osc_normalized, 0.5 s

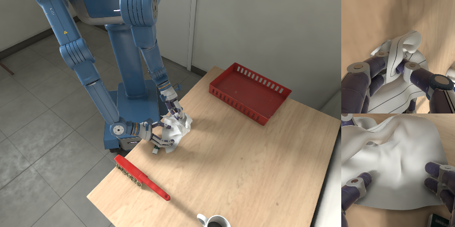R 526 192 16, 6 92 -40, 99 -2 10, 72, tips 0 -45 146, 12 44 147, -12 44 146. L 453 252 55, 55 35 -75, 64 40 66, 0, tips 0 5 145, 12 -4 148, -12 -4 146. Camera 997 153 799, -60 6 -80, 13 99 -2

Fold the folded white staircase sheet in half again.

[0.000, 0.000, 0.000, 0.000, 0.000, 0.000, -0.20, 0.000, 0.000, 0.000, 0.000, 0.000, 0.000, 0.000, 0.000, 0.000, 0.069, 0.109, 0.096, -0.066, 0.327, 0.415, 1.00, 0.000, 0.000, 0.000, 0.000, 0.000, 0.000, 0.000, 0.000, 0.000]
